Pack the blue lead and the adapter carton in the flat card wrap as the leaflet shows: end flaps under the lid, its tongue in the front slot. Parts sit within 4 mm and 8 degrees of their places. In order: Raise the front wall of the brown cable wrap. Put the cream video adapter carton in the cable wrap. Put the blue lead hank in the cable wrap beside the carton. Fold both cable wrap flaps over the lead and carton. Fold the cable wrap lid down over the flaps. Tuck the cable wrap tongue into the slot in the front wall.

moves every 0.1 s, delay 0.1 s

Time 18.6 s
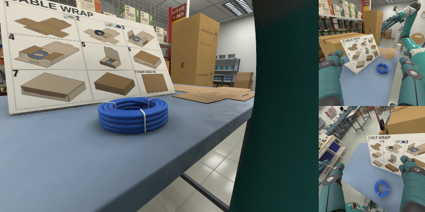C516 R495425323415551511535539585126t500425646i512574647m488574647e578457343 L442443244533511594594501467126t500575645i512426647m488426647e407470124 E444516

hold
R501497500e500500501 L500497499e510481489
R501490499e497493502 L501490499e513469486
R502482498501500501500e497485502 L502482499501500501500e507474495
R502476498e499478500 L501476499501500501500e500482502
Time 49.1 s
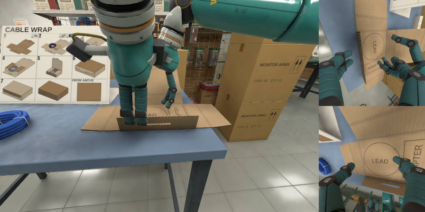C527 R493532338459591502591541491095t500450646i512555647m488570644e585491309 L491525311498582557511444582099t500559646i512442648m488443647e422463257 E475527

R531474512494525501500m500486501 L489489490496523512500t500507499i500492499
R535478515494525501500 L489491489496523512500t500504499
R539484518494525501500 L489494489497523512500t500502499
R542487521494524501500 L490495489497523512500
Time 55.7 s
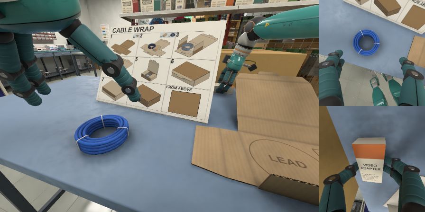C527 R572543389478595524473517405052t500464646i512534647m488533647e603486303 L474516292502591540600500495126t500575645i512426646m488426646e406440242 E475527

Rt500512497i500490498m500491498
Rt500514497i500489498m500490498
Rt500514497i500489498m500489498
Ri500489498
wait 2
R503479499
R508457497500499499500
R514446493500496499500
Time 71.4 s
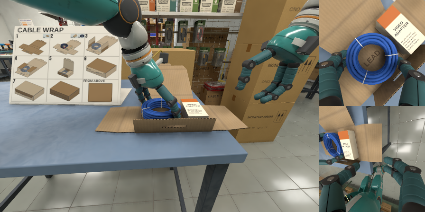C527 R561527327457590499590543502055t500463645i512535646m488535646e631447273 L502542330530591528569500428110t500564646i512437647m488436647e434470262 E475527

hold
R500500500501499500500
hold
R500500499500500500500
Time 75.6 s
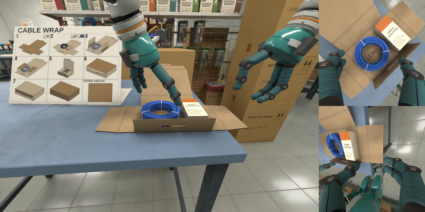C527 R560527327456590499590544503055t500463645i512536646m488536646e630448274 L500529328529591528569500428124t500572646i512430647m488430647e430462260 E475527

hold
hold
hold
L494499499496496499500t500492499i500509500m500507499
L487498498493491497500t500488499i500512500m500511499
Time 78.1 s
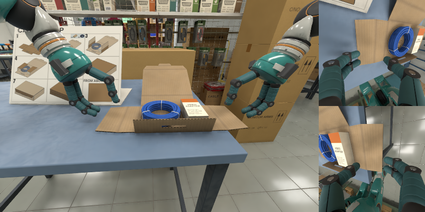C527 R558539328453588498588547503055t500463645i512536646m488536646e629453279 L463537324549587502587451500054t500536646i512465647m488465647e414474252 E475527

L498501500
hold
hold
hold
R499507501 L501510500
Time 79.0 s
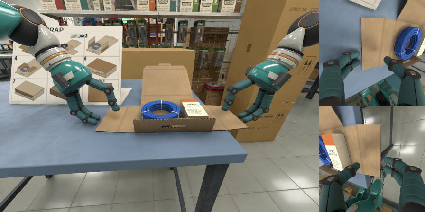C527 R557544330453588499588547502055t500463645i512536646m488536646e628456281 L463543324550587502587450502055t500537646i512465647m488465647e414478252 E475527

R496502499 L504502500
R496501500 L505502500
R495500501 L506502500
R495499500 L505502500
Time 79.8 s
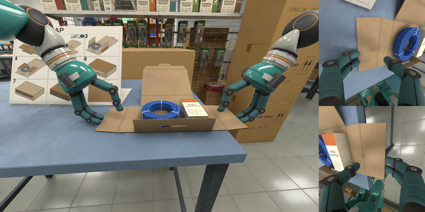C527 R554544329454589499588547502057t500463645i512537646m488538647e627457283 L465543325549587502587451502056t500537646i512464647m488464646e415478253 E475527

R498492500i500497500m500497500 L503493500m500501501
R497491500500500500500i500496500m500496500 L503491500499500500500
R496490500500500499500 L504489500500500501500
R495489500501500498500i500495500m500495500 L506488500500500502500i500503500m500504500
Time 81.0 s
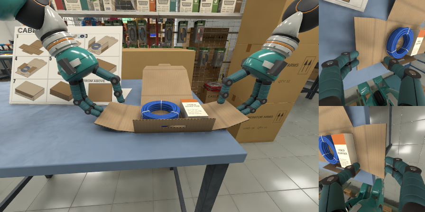C527 R553538329458591499591542502057t500463645i512537647m488538647e627455282 L467536325546589502589454503057t500537646i512462647m488462647e416473254 E475527

R488493500500499497500m500491499e494497507 L512493500500501503500i500508499m500509499
R486493500500500497500e492497509 L515493500500501503500i500509499
R483494500500500495500i500491499e492503511 L518493501500500505500m500510499
R484496500500500492500m500493499e489504514 L517494501500500507500i500504500m500504499
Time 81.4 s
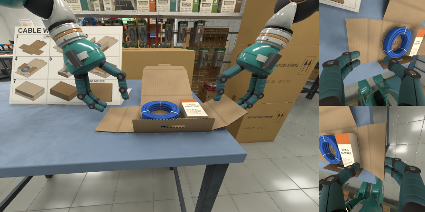C527 R549535329464593499593536502053t500463645i512533646m488533647e625454285 L472533324539592501592461502052t500537646i512467646m488467646e418469256 E475527

R485494500501500491500e487503515 L515492501500500508500i500497501m500497501
R484493500502500491500i500499500m500499500 L517493500500500509500i500495501m500495501
R483499499500500491500i500501500m500501500 L517500500499500510500
R483498501500500491500i500502500m500502500 L518498501500500509500
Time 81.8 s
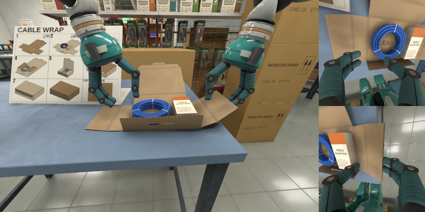C527 R543533329476597500597524503050t500463645i512530646m488530646e619455292 L478531325527596501596473503053t500537646i512466647m488466647e425464259 E475527

R485500501500500492500i500503500m500502500 L515501501500500507500
R488501500501500494500m500502500 L512501500500500505500i500499500m500499500
R493501500i500502500m500502500 L506500500500500503500
R499500499i500502500m500502500
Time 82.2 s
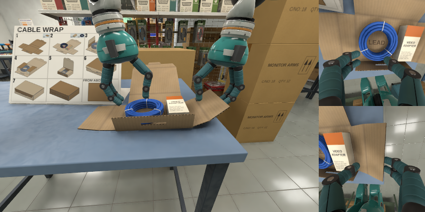C527 R537533329486599500599514503053t500463645i512534646m488533646e612458298 L484531325518598501598482503054t500537646i512465647m488465647e434461262 E475527

R509498500500500502500m500502500 L491500500500500498500
R518497500499500504500i500501500 L481499499500500496500
R524501500499500506500 L474501499500500494500
R525503500500500507500 L474503499500500493500
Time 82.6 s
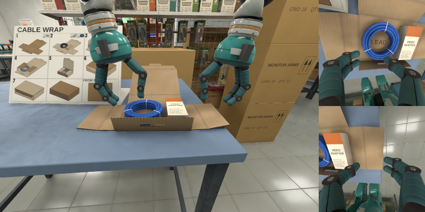C527 R542532329482598500598518503055t500463645i512535646m488535646e614457296 L479531325521598501598479503054t500537646i512465647m488465647e431461261 E475527

R523501500500500507500 L477501499500500493500
R519497502500500508500 L481496499501500494500
R511502511502501511500 L491496498506499497500
R504509520504502515500 L501498496512497501500e479487487
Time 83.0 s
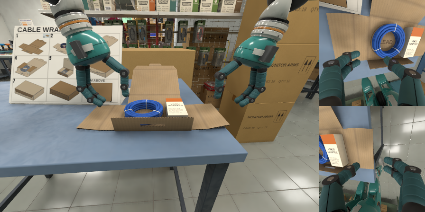C527 R550532330471596500596529503055t500463645i512535646m488535646e623454287 L470530324530595503595470503054t500537646i512465647m488465647e421464257 E475527

R501510520505502514500 L505499494514496502500
R500507516504502510500 L506498493514496502500
R499505509502501506500 L506500493514496502500
R499503505501501503500 L506499494515495502500
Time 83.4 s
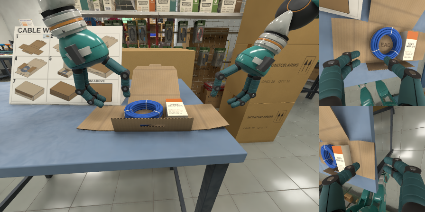C527 R550536338454589506589545502055t500463645i512535646m488535646e625455285 L472530322526593524596472502054t500537646i512465647m488465647e412458252 E475527

L506498494515496503500
L507499493514496503500
L506500495511497502500
L504500496508498501500
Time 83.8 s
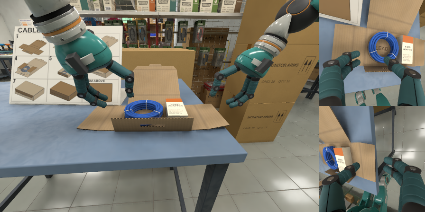C527 R550536339453588507588547502055t500463645i512535646m488535646e625456285 L475529320521587545597476502054t500537646i512465647m488465647e409452248 E475527

L502499499505498500500
L501500499
L500500500501500500500
L500500500
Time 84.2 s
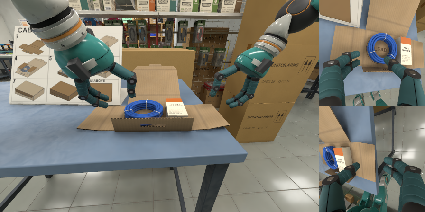C527 R550536339453588507588547502055t500463645i512535646m488535646e625456285 L476529319520584550597476503054t500537646i512465647m488465647e409452248 E475527

hold
hold
R498503493499499500500 L487502504493502498500
R495507486497499500500 L475503508486505495500
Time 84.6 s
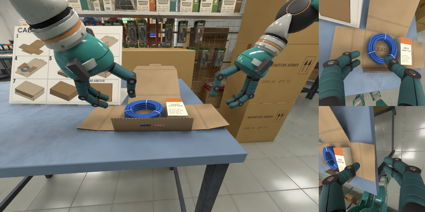C527 R550536338453588507588547502055t500463645i512535646m488535646e625456285 L475529319520585549597476502054t500537646i512465647m488465647e409452248 E475527

R494509483496499500500 L470502510484506493500
R493509484496499500500 L472502510484507493500
R495507487497500500500 L472502509484507493500
R497505491498500500500 L473503509484507492500
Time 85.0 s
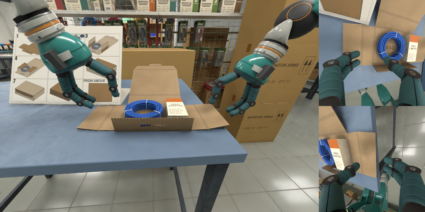C527 R548540331453588502588547501055t500463645i512535646m488535646e625456285 L463530323532591526594467501054t500537646i512465647m488465647e406457246 E475527

R498503495 L474506508485507492500
R499502497499500500500 L474509508486507492500
L479514505490505492500
L486518503495502493500
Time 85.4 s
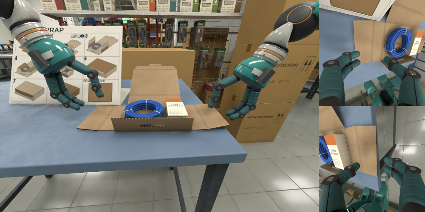C527 R547541329453588500588547500055t500463645i512535646m488535646e625457285 L452533326545589503589455500054t500537646i512465647m488465647e411468251 E475527

L491516501499500496500
L495509500500500498500
L498504500
hold
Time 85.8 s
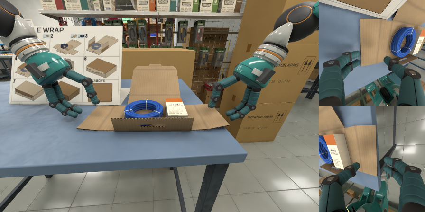C527 R547541329453588500588547500055t500463645i512535646m488535646e625457285 L449539326550586500586450500054t500537646i512465647m488465647e414475253 E475527

hold
hold
L501506501
R499501500 L502512502
L503513501
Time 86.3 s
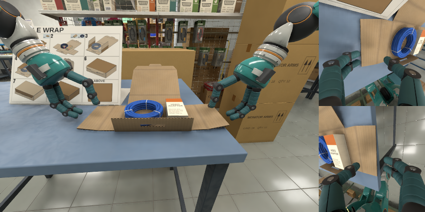C527 R547541329453588500588547500055t500463645i512535646m488535646e625457285 L449540327550587500587450500054t500537646i512465647m488465647e415475253 E475527

R500501500 L503508500
L505503500
L507502500
L509502499
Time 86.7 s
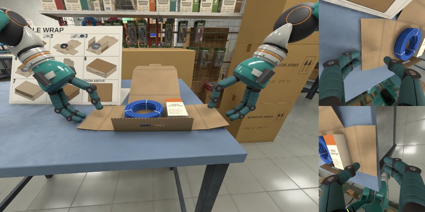C527 R547542329453588500588547500055t500463645i512535646m488535646e625457285 L450543327550587500587450500054t500537646i512465647m488465647e417478254 E475527

L510501499m500499500
L511501498
L512501498i500498500m500498500
L512502498
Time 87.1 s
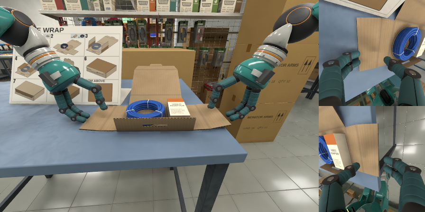C527 R547542329453588500588547500055t500463645i512535646m488535646e625457285 L454543327549587500587451500054t500537646i512465646m488465646e416477254 E475527

L512502499
L510502499
L508502499
R499500500 L507502499i500500501m500500501
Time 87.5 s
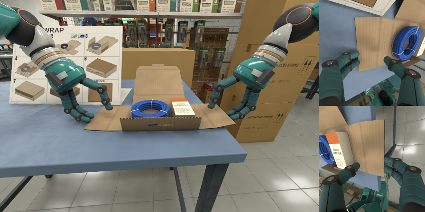C527 R547542329453588500588547500055t500463645i512536646m488536646e625457285 L458543326549587500587451500056t500537646i512463646m488463646e417477254 E475527

Li500501501m500501501
Li500502501
Rm500498500 Li500503501m500503501
Rm500497500 Li500504501
R498500500500498501500 L504502500500499497500
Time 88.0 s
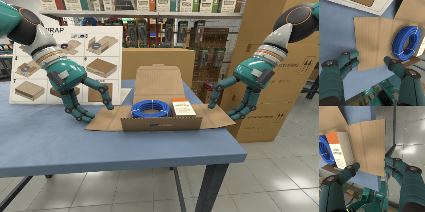C527 R547542329453588500588547500056t500463645i512537646m488537646e625457285 L458543326549587500587451500057t500537645i512462647m488462647e417476254 E475527

R497500500500497501500i500498500 L504500501500498496500m500503500
Rm500496500 L503498501500499494500i500504500m500504500
L502496500500500492500i500505500
R498499500i500496500 L501494500500500490500
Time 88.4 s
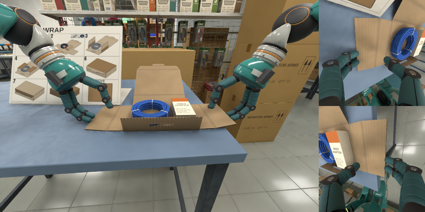C527 R547542329453588499588547502057t500463645i512537646m488537647e625457286 L458542326553585501585447502057t500537645i512462647m488462647e416477254 E475527

R497497500m500495500 L500492500500500488500i500506499m500506499
R497494500 L500490499501500486500i500507499
R496492500m500494500 L501490499501500487500i500507499m500507499
R495490500i500495500 L504490500500501490500i500507499
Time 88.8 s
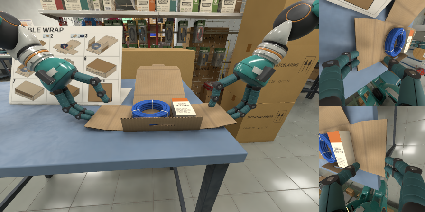C527 R547540329453588499588547502057t500463645i512537647m488537647e625457285 L457538326565576502576434502056t500537645i512463647m488463647e414480252 E475527

R494490500m500493500 L506491500500501492500i500507499
R493491500i500494500 L508491500m500507499
R492493499i500493500m500492500 L509493500
R493496499 L509496500i500507499
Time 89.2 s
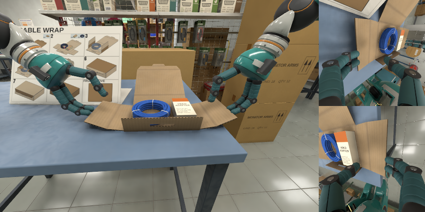C527 R546536329454589499589546502058t500463645i512538647m488538647e625456285 L457535326571571502571429502056t500537645i512464647m488464646e414481252 E475527

Ri500492500m500491499
Rm500490499 Li500507500
Ri500491499
Rm500490499 L508500500m500506500
R492499500i500491499m500489499 L509499500
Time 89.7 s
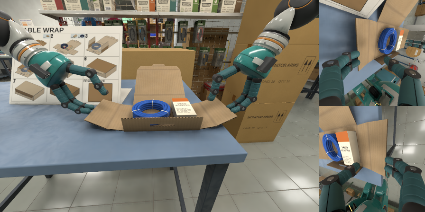C527 R545536329454589499589546502057t500463645i512538647m488538647e625455285 L457534327570571502571430502055t500537645i512464646m488464646e413480252 E475527

R489498500i500491499 L511497500
R488497499500500501500m500489499 L512496500500501498500
R487497499500499500500i500490499 L514496500500501500500
R485497499500499499500m500488499 L515497500500500502500e501491502
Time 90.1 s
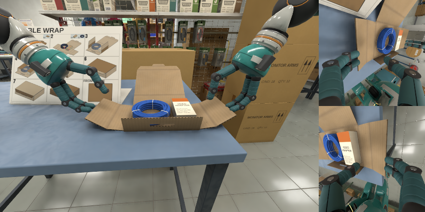C527 R544534329455589499589545502057t500463645i512537647m488537647e624455286 L458532327570571502571430502055t500537645i512464646m488464646e413480252 E475527

R486497500500500498500i500491500 L514496500500500503500m500505500e501490502
R490499500 L511498500e502495502
Ri500502501m500497500 L504500500500500500500i500498501m500498501e500499501
Ri500506500m500499500 L500498500500500500500i500495500m500495500e499499500
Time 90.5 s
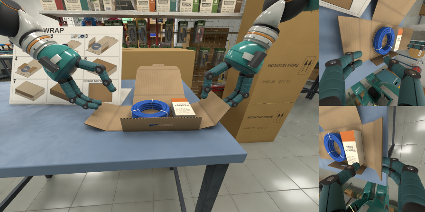C527 R540534329458591499591542502048t500463645i512528646m488528646e622456288 L463531326567574502574433502049t500537645i512470646m488470646e414476252 E475527

Ri500507500m500502500 Li500494500m500495500
Rm500503500 L498501500500500501500i500496500
Rm500504500 L488504501500500507500m500498500
Rm500504500 L479510500499500513500
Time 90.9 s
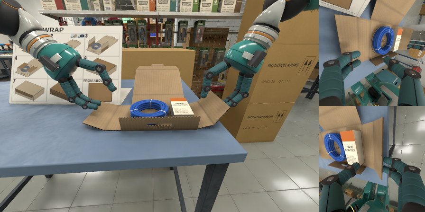C527 R540533329457590499590543502052t500463645i512534646m488530646e622456288 L463531326566575502575434502054t500537646i512465647m488465646e413476252 E475527

Rm500503500 L479515500499500515500
Rm500502500 L486520500500500514500
Rm500501500 L496519500500500509500
Rm500501500 L503514500500500505500
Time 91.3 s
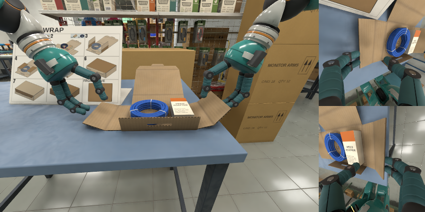C527 R540533329457590499590543502055t500463645i512535646m488535647e622456288 L455537327551586501586449502054t500537646i512465647m488465646e414473253 E475527

L507507500
L510499500
L510493500500500501500
R499500500 L509490500500500502500
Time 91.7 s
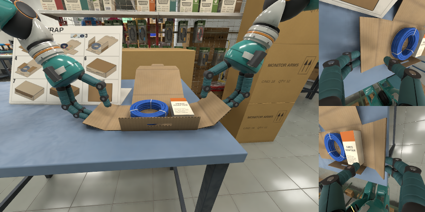C527 R540533329457590499590543502055t500463645i512536646m488536647e622456288 L457540327547588501588453502055t500537646i512464647m488464646e416473254 E475527

R496499502500500499500m500499500 L511488500500501503500
R492498503500500497500 L514488500499500504500m500502500
R488497503500500495500 L519489500499500506500i500502500
R486497501500500494500 L522491499500500508500
